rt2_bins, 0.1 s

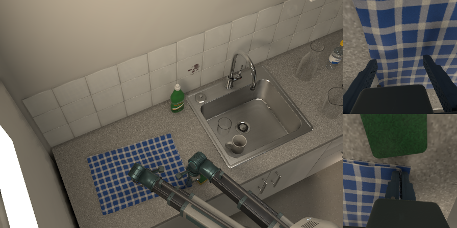R 303 460 927, -9 12 -99, -75 -66 -1, 2. L 250 594 944, 26 -30 -92, 75 66 -1, 74. Camera -387 295 2710, 50 18 -85, 33 -95 -1

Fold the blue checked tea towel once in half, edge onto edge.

0 128 127 128 128 128 128 179 128 128 128 128 128 128 20
